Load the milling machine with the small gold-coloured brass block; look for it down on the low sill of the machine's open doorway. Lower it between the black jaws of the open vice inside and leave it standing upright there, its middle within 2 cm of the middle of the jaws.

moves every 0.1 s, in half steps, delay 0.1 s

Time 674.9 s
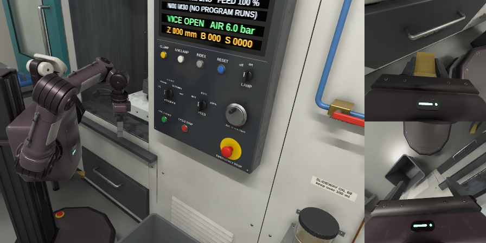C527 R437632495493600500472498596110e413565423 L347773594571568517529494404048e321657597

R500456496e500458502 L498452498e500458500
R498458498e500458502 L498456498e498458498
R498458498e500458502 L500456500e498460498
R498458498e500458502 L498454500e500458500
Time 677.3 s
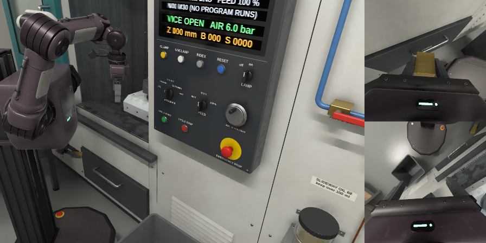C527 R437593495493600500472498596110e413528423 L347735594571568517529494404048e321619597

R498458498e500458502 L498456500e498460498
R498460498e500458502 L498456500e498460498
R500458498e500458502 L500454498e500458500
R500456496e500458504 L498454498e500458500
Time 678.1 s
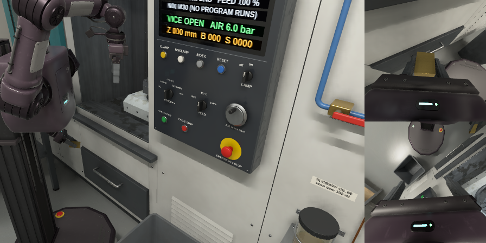C527 R437576495493600500472498596110e413512423 L347718594571568517529494404048e321604597

R500458496e500458502 L498454500e500458500
R498460498e502458502 L498456498e498460498
R498456498e500458504 L500454498e500458500
R498458496e500458502 L500456498e500458500
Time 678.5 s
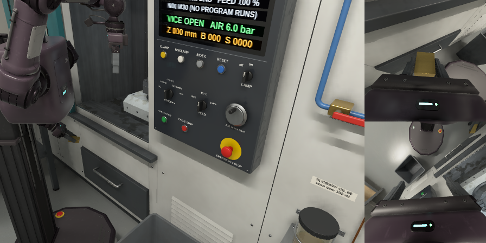C527 R437567495493600500472498596110e413502423 L347709594571568517529494404048e321594597

R498458496e500458502 L498454498e500458500
R498456496e500458504 L498454498e500458500
R500456498e498458504 L498454498e500458500
R500458498e500458504 L500454498e500458500
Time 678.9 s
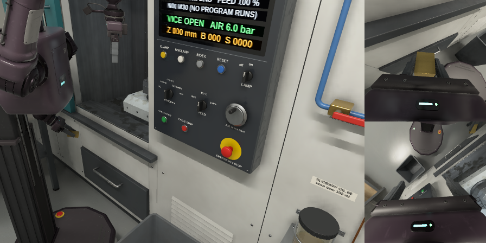C527 R437557495493600500472498596110e412491423 L347698594571568517529494404048e321583597

R498460498e502458502 L500456498e500458500
R498458496e500458502 L498456498e498458500
R498458496e500458502 L498454498e498458500
R498458496e502458502 L498456498e500460500
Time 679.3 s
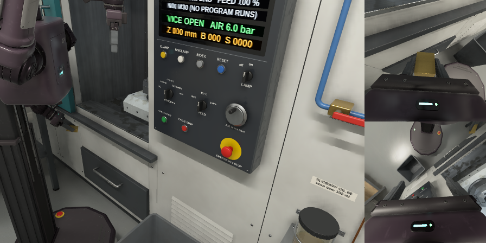C527 R437548495493600500472498596110e413482423 L347689594571568517529494404048e321574597

R498458498e500458504 L498454498e500458500
R500458498e500458504 L498456498e498458500
R500460496e502460502 L500458498e498460498
R498466496e506462500 L500462498e498464496
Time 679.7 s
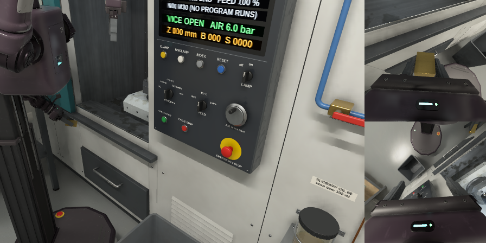C527 R437540495493600500472498596110e413475423 L347681594571568517529494404048e321567597

R498474496e508466498 L498470498e498472494
R498482496e504478500 L498480498e498484494
Re502490502 L500488498
R498496498
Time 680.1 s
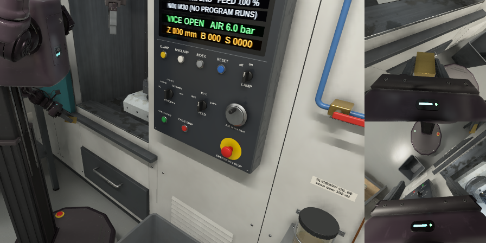C527 R437535495493600500472498596110e414468422 L347676594571568517529494404048e320561596

hold
hold
hold
hold
L500496498502498500500
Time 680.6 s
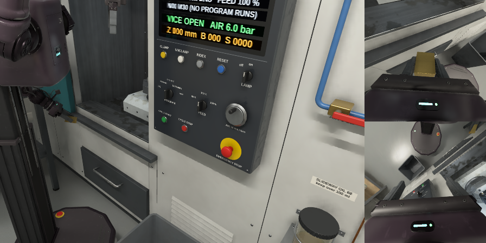C527 R437535495493600500472498596110e414468422 L347676594571568517529494404048e320560596

L504498496
L510500494500496500500
L516502494498494502500
L520502492498492504500e518502516
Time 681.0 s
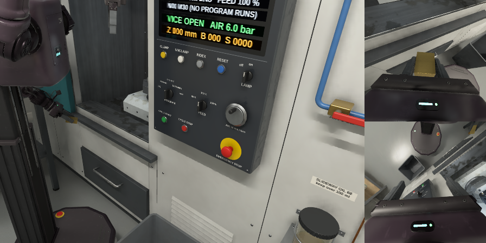C527 R437535495493600500472498596110e414468422 L349677594570569519531495405048e321561596

L524504490498490504500e522506516
L530506488498488506500e520506514
L534506486498486506500e520504514
L536504486498484508500e522506516
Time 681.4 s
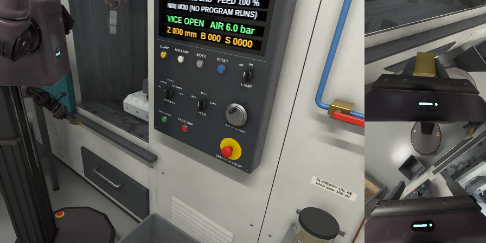C527 R437535495493600500472498596110e414468422 L356679591565572525541495409048e326562600

L536502484496480508500e528508518
L536502484494476508500e528508516
L536500484494474510500e528508514
L534498484494470510500e532508516
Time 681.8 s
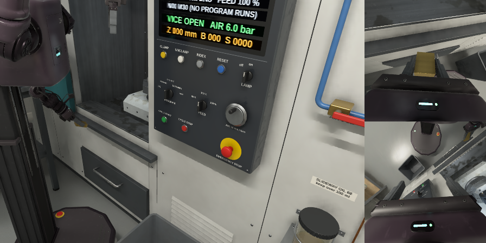C527 R437535495493600500472498596110e414468422 L363680589556577531554495416048e330563603

L532496486492466510500e536510516
L526492486490460510500e538506518
L520488488488456512500e542500520
L516484492488452512500e548492526
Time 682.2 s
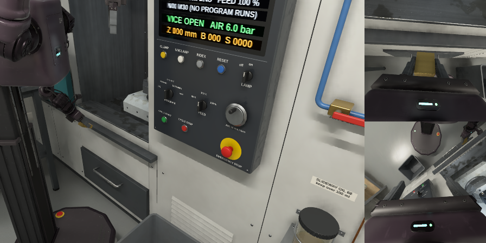C527 R437535495493600500472498596110e414468422 L370680586539583539576495435048e337565606

L510482494488452508500e550484528
L506482496488458506500e548474528
L502484498490464504500e542470526
L498484500492468504500e536466524
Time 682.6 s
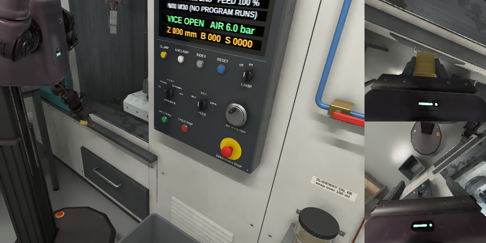C527 R437535495493600500472498596110e414468422 L372677586519589541593496465048e348562612

L496484500492472502500e532462522
L496484500492474502500e526460518
L496484500492476502500e528464514
R498500496 L496484500492476502500e528466512
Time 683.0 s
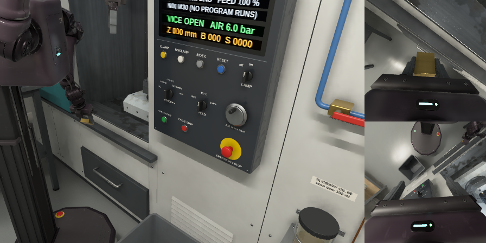C527 R437535495493600500472498596110e414468422 L372674586509592539599497486048e354555616

L494484502492476500500e522466510
L494484502492474500500e520468508
L492482502492472500500e520470506
L492480504492470500500
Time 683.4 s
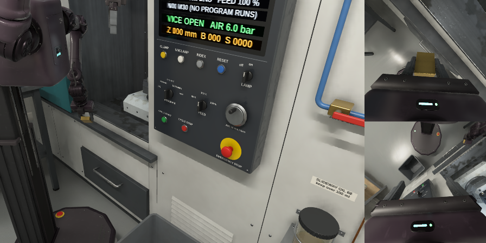C527 R437535495493600500472498596110e414468422 L371671587501594534600497507048e360546619

L490476504490466500500
L488472506490462498500
L484468508488456498500
L480462510486448496500
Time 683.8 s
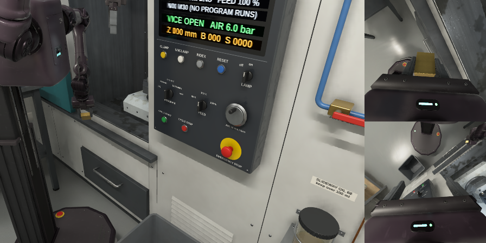C527 R437535495493600500472498596110e414468422 L369667589494596526595497531048e363539620

L478456510486442494500e512420498
L476454510486442492500e506424490
L478452510488442490500e506424486
L474452508488444490500e506428482
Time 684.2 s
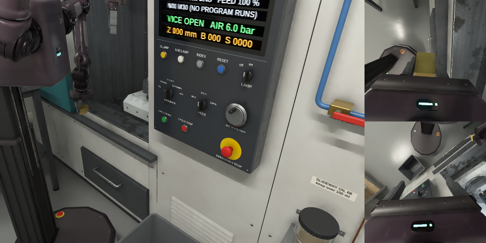C527 R437535495493600500472498596110e414468422 L364658591490599512573499568048e366523620

L476452506490446488500e502434480
L478456504494450490500e498442482
L480460504496456492500e494452482
L484466500496462492500e492466482
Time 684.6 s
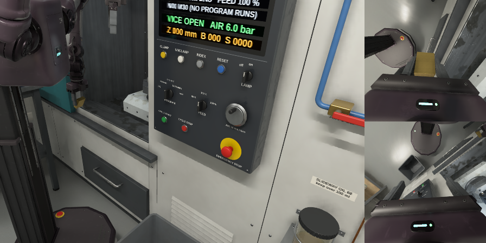C527 R437535495493600500472498596110e414468422 L360649593495600503540499592048e366508616

L486470498496468492500e492472484
L488476498498472492500e490478488
L488480498500478494500e490484490
L492482496500482496500
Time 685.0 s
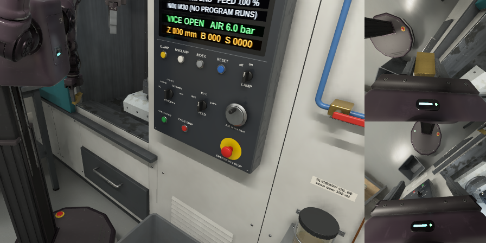C527 R437535495493600500472498596110e414468422 L357644593501600500517500598048e364502613

L494484498500486498500
L494490498500492498500
L496494498500496498500
hold
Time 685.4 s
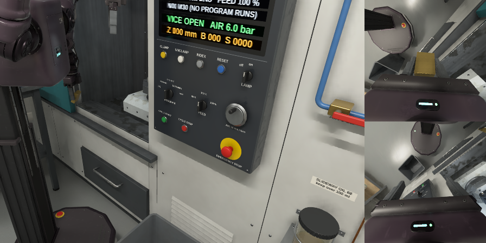C527 R437535495493600500472498596110e414468422 L356642593503600500508500600048e364499612

hold
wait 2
L498494496
hold
L496496496
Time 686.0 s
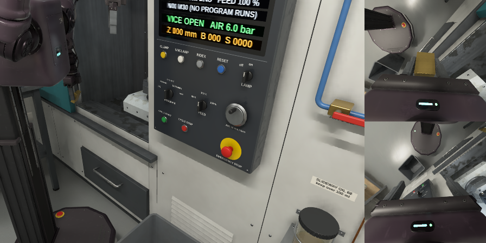C527 R437535495493600500472498596110e414468422 L356642593503600500508500600048e364499612

hold
L498496498
hold
L508486502496498500500
L520474506490496500500
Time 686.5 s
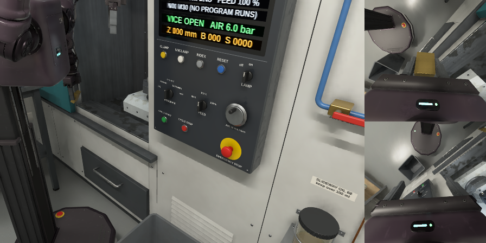C527 R437535495493600500472498596110e414468422 L356642593503600500508500600048e364499612

L536460516484494498500
L550450524480492496500
L562438532480490496500
L570432538480488496500
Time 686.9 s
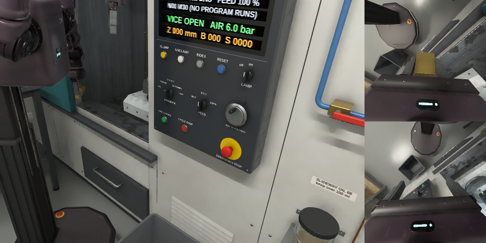C527 R437535495493600500472498596110e414468422 L365633597504599487503513599048e365486603

L574430540480486496500
L576432542484486498500
L576434544488486498500
L578438544490484498500
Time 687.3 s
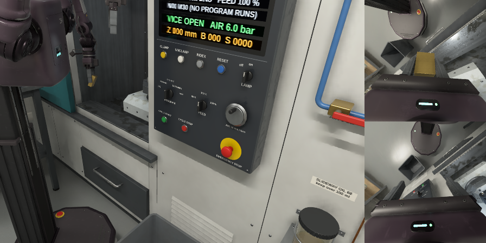C527 R437535495493600500472498596110e414468422 L379620606507597475494525597048e364480597

L580438545492482498500
L582440547496482498500
L582442549500482498500e472512510
L582442549502482498500e464524520
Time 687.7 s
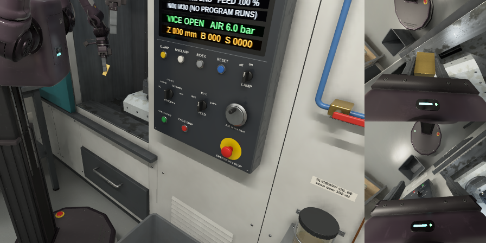C527 R437535495493600500472498596110e414468422 L397607616512595471482531593048e362477594

L582444549504480498500
L582448551506480498500
L584450553508480498500
L586450555510480498500
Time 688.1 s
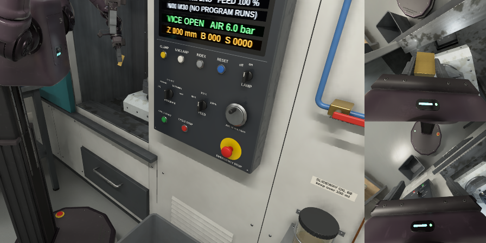C527 R437535495493600500472498596110e414468422 L416596628516596475469529590048e358481598

L586450557514478496500
L586452559516478496500e546508510
L588456561518478496500e558508510
L588458563518478494500e562512510
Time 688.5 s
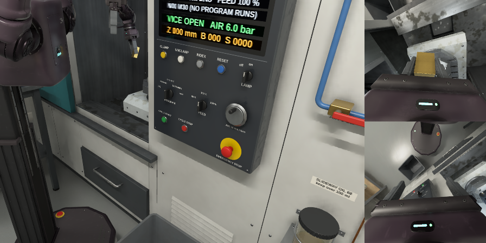C527 R438535495493600500472498596110e414468422 L435586641521597487454521586048e366483601

L590462565520478492500e564516510
L590466565522478492500e566522510
L590470563524478492500e568530512
L590476565524478490500e574536510
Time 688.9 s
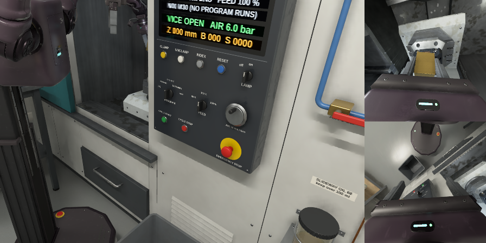C527 R437535495493600500472498596110e414468422 L456579655525597505441511580048e379486602

L584486561524478490500e572540510
L574496556522480490500e570544508
L558506548518484492500e558546506
L542512536516488492500
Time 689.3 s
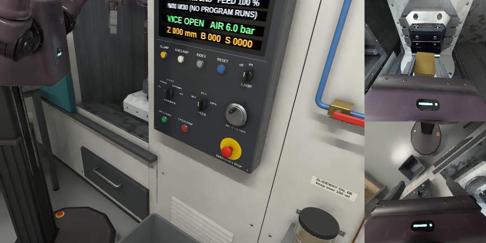C527 R438535495493600500472498596110e414468421 L476578670528592527428502569048e397496605

L526512526514492494500
L512508516510494496500
L504500506
L498496498
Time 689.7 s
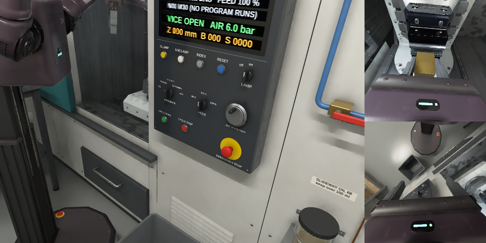C527 R437535495493600500472498596110e414468421 L482581676529589535423500564048e401500605

L498494496502500498500
hold
L496494496
hold
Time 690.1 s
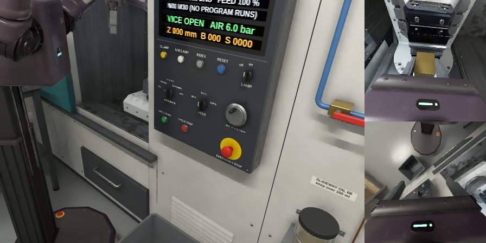C527 R437535495493600500472498596110e414468421 L482581676530589536423500564048e401500605

L496496498
L494500500
L494504500
L496504498
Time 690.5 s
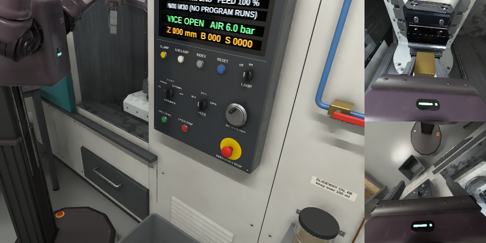C527 R437535495493600500472498596110e414468421 L482583677530589536423500564048e401501605

L496502496
L496502496
L496504496
L496504496
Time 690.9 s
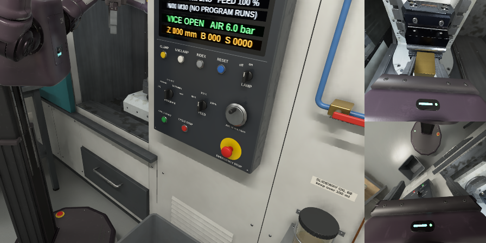C527 R437535495493600500472498596110e414468421 L482585677530589536423500564048e401502606

L496502496
L496502496
L496500496
hold
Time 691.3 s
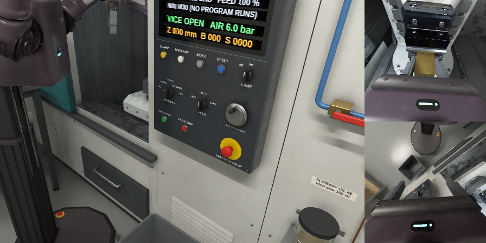C527 R437535495493600500472498596110e414468421 L482586677530588536423500564048e401503606

hold
L498496496500500500500
hold
hold
